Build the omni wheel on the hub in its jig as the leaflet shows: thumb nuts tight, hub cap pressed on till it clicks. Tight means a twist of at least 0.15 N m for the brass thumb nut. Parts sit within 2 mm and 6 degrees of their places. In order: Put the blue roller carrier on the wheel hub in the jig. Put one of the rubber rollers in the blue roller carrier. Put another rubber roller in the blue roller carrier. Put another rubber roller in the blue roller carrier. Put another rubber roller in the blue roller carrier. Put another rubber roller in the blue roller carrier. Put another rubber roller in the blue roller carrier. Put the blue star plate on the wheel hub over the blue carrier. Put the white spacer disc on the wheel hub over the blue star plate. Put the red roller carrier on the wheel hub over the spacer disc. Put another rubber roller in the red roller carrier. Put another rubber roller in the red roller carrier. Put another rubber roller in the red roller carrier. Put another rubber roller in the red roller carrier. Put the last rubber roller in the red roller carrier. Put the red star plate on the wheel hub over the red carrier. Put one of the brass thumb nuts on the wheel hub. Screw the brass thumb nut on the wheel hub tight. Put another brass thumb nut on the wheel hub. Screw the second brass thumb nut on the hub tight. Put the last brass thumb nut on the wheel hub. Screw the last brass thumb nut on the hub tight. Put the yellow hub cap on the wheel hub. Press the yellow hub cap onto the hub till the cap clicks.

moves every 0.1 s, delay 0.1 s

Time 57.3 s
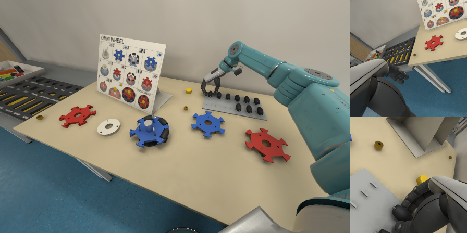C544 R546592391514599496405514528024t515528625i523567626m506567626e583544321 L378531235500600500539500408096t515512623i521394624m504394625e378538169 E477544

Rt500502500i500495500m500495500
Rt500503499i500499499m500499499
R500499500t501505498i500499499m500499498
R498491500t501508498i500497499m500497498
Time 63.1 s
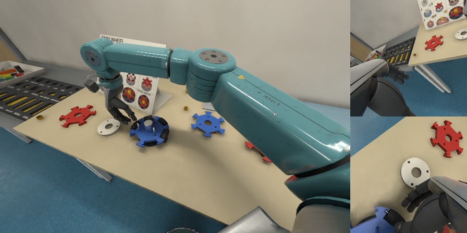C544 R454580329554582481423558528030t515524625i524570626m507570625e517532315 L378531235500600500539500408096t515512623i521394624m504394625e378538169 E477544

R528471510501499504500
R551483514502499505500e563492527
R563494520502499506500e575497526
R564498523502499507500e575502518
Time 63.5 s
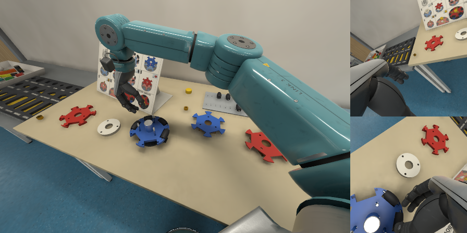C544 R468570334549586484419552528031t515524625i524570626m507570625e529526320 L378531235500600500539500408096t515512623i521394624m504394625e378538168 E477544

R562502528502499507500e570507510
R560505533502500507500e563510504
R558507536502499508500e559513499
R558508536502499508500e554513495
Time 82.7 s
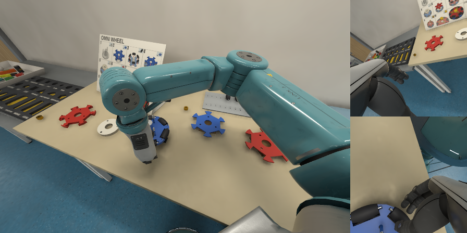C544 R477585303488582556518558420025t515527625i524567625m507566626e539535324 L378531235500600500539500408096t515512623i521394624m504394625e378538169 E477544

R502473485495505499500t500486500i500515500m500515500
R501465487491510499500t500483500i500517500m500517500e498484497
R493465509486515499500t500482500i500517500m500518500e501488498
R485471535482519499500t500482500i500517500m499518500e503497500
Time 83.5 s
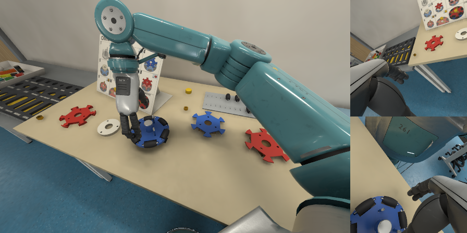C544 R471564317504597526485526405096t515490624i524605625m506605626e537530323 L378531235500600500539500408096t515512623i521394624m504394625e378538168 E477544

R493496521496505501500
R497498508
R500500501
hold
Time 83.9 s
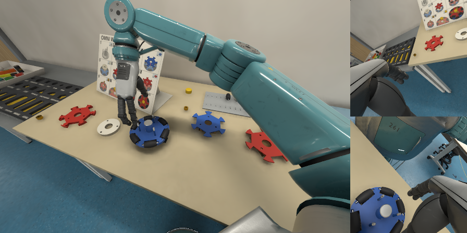C544 R469562324505598519479520404096t515488623i523604625m506607626e533529322 L378531235500600500539500408096t515512623i521394624m504394625e378538169 E477544

hold
hold
R517503503499503501500
R535507507498506501500
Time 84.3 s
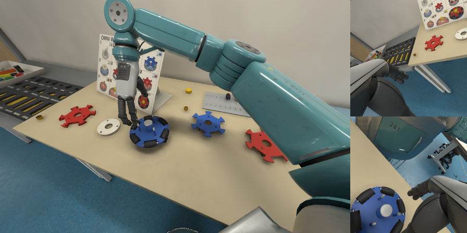C544 R469563324505598520479520404096t515488623i523604625m506607626e533529322 L378531235500600500539500408096t515512623i521394624m504394625e378538169 E477544

R550510511496510501500
R556512511494513502500e563515507
R560513511493515502500e568515501
R562513512493516503500e569515494
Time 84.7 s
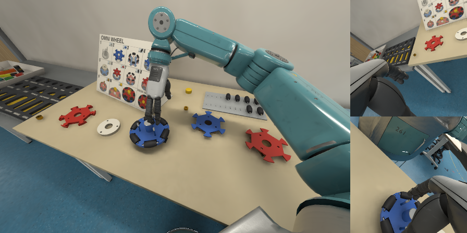C544 R490567328504599513463514408096t515488623i523604625m506607626e554535326 L378531235500600500539500408096t515512623i521394624m504394625e378538169 E477544

R562515512493517503500e567516487
R561516512493517503500e564515481
R557515511494515504500e556512478
R552514510495513503500e546509478
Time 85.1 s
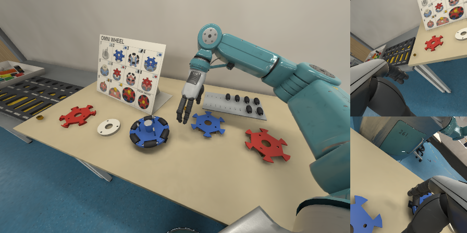C544 R512573332502600504444504417096t515488623i523604625m506607626e582541322 L378531235500600500539500408096t515512623i521394624m504394625e378538168 E477544

R543512509497509502500
R534509507498506501500
R519505503499503501500
R507502501
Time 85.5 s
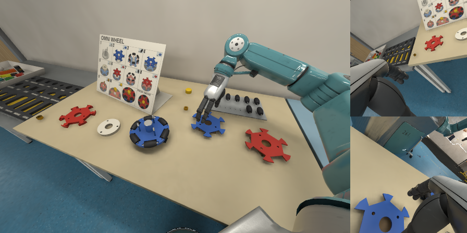C544 R532578336498600499432498426096t515488623i523604625m506607626e598544313 L378531235500600500539500408096t515512623i521394624m504394625e378538169 E477544

hold
hold
R500509500499500499500
R500518500
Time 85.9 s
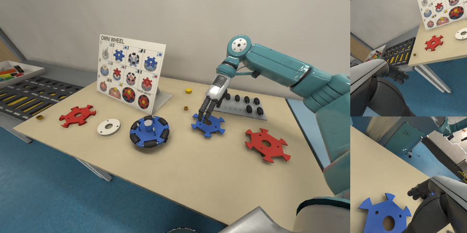C544 R533578336498600499432497427096t515488623i523604625m506607626e599545312 L378531235500600500539500408096t515512623i521394624m504394625e378538169 E477544

R500523500
R500522500
R500520500
R500518500
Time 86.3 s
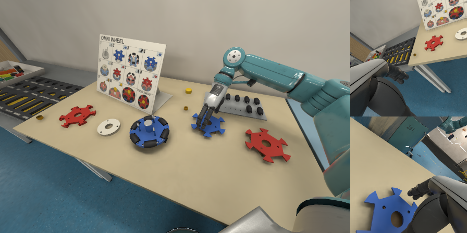C544 R533586336498600498432497427096t515488623i523604625m506607626e600548312 L378531235500600500539500408096t515512623i521394624m504394625e378538169 E477544

R500514500
R500511500
hold
R500502500
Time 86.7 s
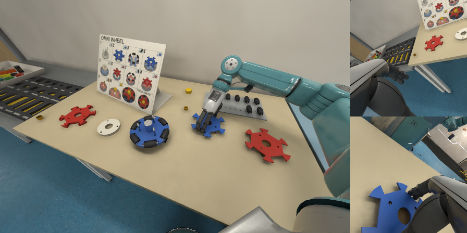C544 R533593336498600498432497427096t515488623i523604625m506607626e600550312 L378531235500600500539500408096t515512623i521394624m504394625e378538169 E477544

Ri501503499
hold
hold
Rt500505501i500495501m500494500
Rt500510501i500489501m500489499
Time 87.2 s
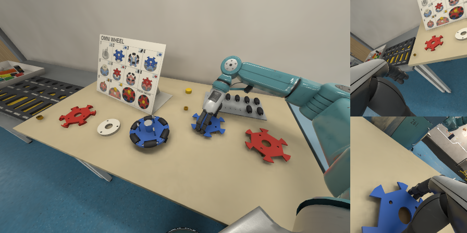C544 R533593336498600498432497427096t515488623i524606624m506607626e600550312 L378531235500600500539500408096t515512623i521394624m504394625e378538169 E477544

Rt500506502i500496501m500496500
Rt500509502i500497501m500498500
Rt500512504m500498501
Ri499496502
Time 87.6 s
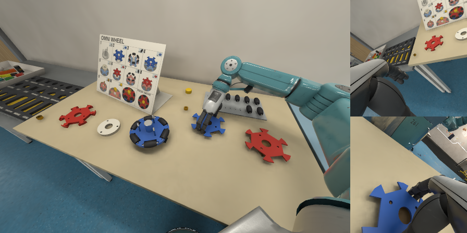C544 R533593336498600498432497427096t515489624i524603625m506602625e600550312 L378531235500600500539500408096t515512623i521394624m504394625e378538169 E477544

Ri499495502m500495501
R500500500i499493502
R500498500t500509502m500493500
R500495500
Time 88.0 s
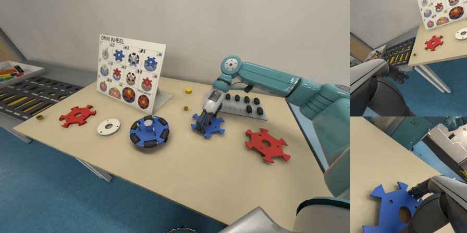C544 R533593336499600498432498427096t515492624i524604625m506603626e600550312 L378531235500600500539500408096t515512623i521394624m504394625e378538169 E477544

R500492500
R500488500
R498482500i500496501m500496500e498492502
R494474499e496489504
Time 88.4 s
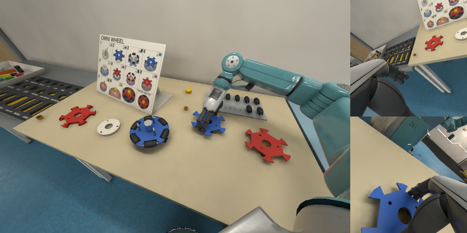C544 R533590336498600498432497427096t515490624i524602625m506601625e600549312 L378531235500600500539500408096t515512623i521394624m504394625e378538169 E477544

R483471496e490489508
R467473492500501499500
R456476490500502499500
R450479488500503500500
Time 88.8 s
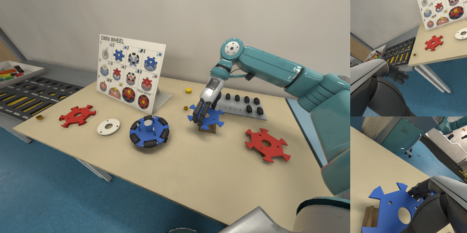C544 R526579334499600498432498427096t515491624i524603625m506602625e595545315 L378531235500600500539500408096t515512623i521394624m504394625e378538169 E477544

R449482488500504501500
R448485488500504501500e465491515
R447490488500503501500e464491513
R446495487500503500500e460494512
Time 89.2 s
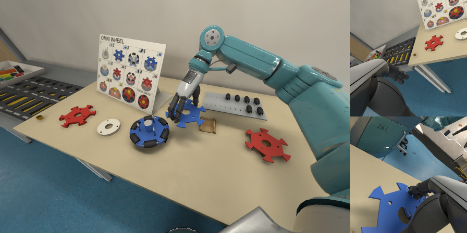C544 R505571329499600498428498430096t515491624i524603625m506602625e582542322 L378531235500600500539500408096t515512623i521394624m504394625e378538169 E477544

R447499487500503500500e459497510
R450500488500503501500e461497507
R458503490500502501500e467498504
R469506492
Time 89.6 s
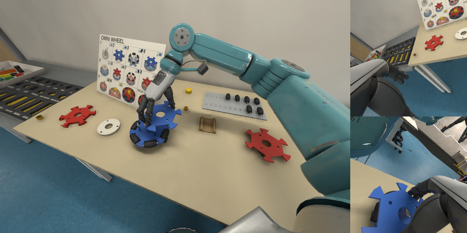C544 R483570324499600498425498433096t515491624i524603625m506602625e565540326 L378531235500600500539500408096t515512623i521394624m504394625e378538169 E477544

R482507496500501501500
R492504499
hold
hold
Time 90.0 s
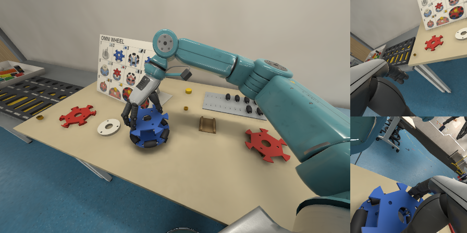C544 R474572322499600498425497434096t515491624i524603625m506602625e558541326 L378531235500600500539500408096t515512623i521394624m504394625e378538168 E477544

hold
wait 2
R501500500
hold
hold
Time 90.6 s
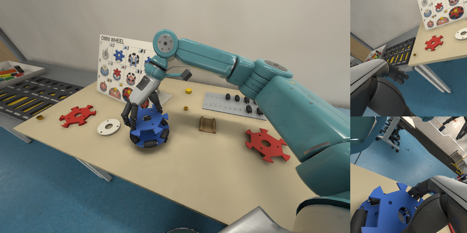C544 R474572322498600498425497434096t515491624i524603625m506602625e558541326 L378531235500600500539500408096t515512623i521394624m504394625e378538168 E477544

hold
R500504500498500497500
R500508501496501495500t501510502m500495501
R500508500
R500505500
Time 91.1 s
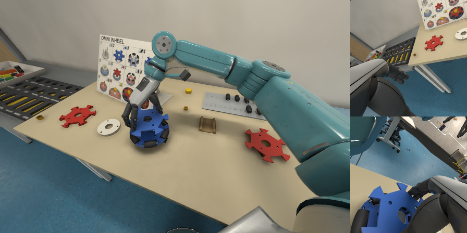C544 R474574322502600495424498435096t515491624i524603625m506602625e556541326 L378531235500600500539500408096t515512623i521394624m504394625e378538168 E477544

R500503500
R500503500
R499503500
R500503500
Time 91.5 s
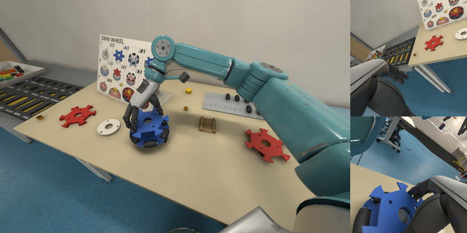C544 R474576322503600494424498435096t516492624i524603625m506602625e556542326 L378531235500600500539500408096t515512623i521394624m504394625e378538168 E477544

R500503500500499500500
R500504500
R500505500
R500505500
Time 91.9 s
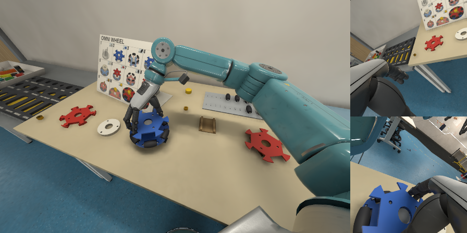C544 R474577322503600494424498435096t516492624i524603625m506602625e556543326 L378531235500600500539500408096t515512623i521394624m504394625e378538168 E477544

R500504500
hold
R500500500
hold
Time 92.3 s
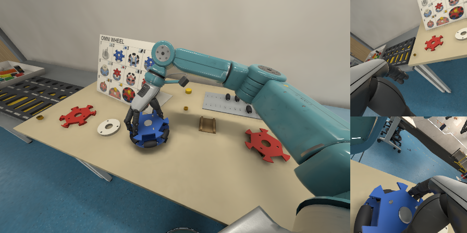C544 R474579322503600494424498435096t516492624i524603625m506602625e556544326 L378531235500600500539500408096t515512623i521394624m504394625e378538168 E477544

hold
R500504500
R500509500501499501500
R500511500501499502500
R500508500
R500504501
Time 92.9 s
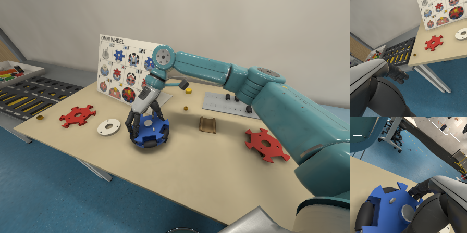C544 R474582322501600495425498434096t516492624i524603625m506602625e557546326 L378531235500600500539500408096t515512623i521394624m504394625e378538168 E477544

hold
hold
Rt499509502m500494501
hold
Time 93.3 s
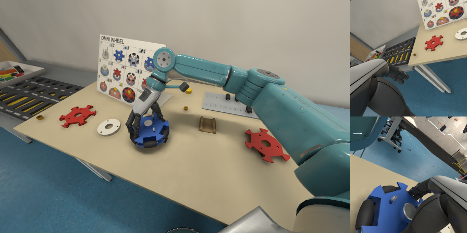C544 R474583322501600495425497434096t516492624i524603625m506602625e557546326 L378531235500600500539500408096t515512623i521394624m504394625e378538168 E477544

Rt499504501i500497501m500497500
R500499500t500501500i500501500m500500499
Rt500499500m500501500
R500498500t500499500i500501500m500502500
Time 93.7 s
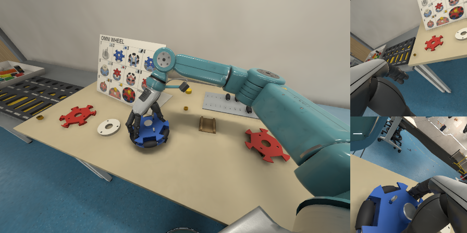C544 R474583322501600495425498434096t516491624i524604625m506603625e557546326 L378531235500600500539500408096t515512623i521394624m504394625e378538168 E477544

Rt500498500i500501500m500502501
R500498500t500497499i500502499m500502500
R500497500t500498499m500502500
R500496500
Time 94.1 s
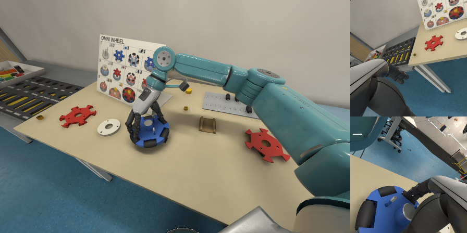C544 R474582322501600495425498434096t516489623i524605625m506605626e557546326 L378531235500600500539500408096t515512623i521394624m504394625e378538168 E477544

R500495500
R500493500
R500493500
hold
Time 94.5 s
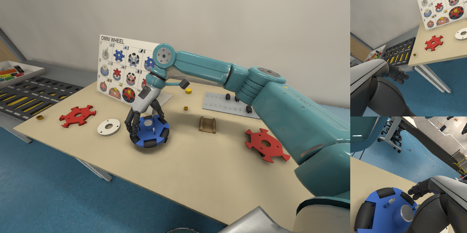C544 R474580322501600495425498434096t516488623i524606624m506606626e557545326 L378531235500600500539500408096t515512623i521394624m504394625e378538168 E477544

hold
hold
hold
R501504501500500504500
R501507503501499507500e511505500
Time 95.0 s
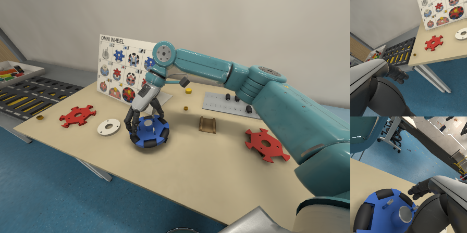C544 R474579322501600495425497434096t516488623i524606624m506606626e557545326 L378531235500600500539500408096t515512623i521394624m504394625e378538168 E477544

R501508503
R500507501500500502500
R500505500
R501504500
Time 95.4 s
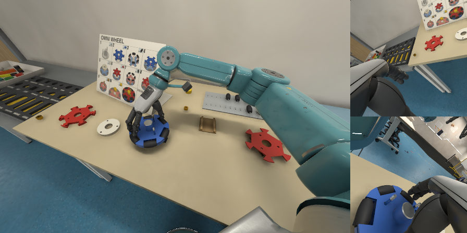C544 R474581323495600496426493433096t516488623i524606624m506606626e560546326 L378531235500600500539500408096t515512623i521394624m504394625e378538169 E477544

R501502498
R502502497
R503501496t500501501
R504501496
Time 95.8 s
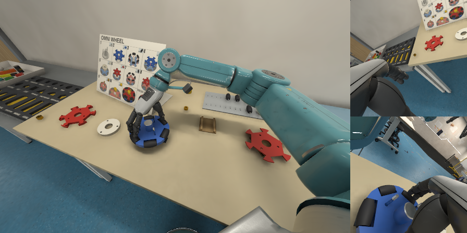C544 R474582322494600496426493433096t514487622i524606624m506606626e561547326 L378531235500600500539500408096t515512623i521394624m504394625e378538169 E477544

R503499497
R501496499t502502501
R500492500
R499489501
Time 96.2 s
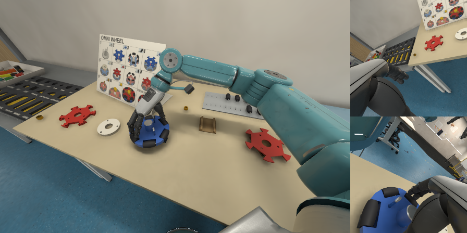C544 R476581321495600496426493433096t514488623i524606624m506606626e562547326 L378531235500600500539500408096t515512623i521394624m504394625e378538169 E477544

R499491501t501500500
Rt500499500
hold
hold
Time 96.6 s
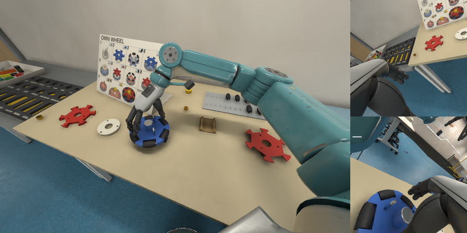C544 R475578321494600496426493434096t515488623i524606624m506606626e561545326 L378531235500600500539500408096t515512623i521394624m504394625e378538169 E477544

hold
hold
Li501500500
Li502500500m501500500
Lm502500500
Li502500500
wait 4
R500486500t500502501i500498501m500498500 L508507514500502500500t500498501i500502501m500501500
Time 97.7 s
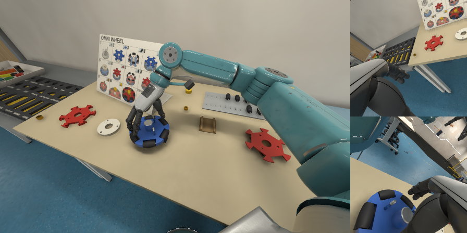C544 R475578321494600496426493434096t515488623i524606624m506606626e561545326 L378531235500600500539500408096t515512623i524395624m506394625e378538169 E477544

R502473501 L516515529500505500500t500494502i500504502m500503501
R515473507500502500500 L522521542500508500500t500498500i500502500m500501500
R530483513500505499500e527490496 L525524547500511500500i499500500m500501500
R545489519500509499500e541493493 L527525550501513500500i500497499
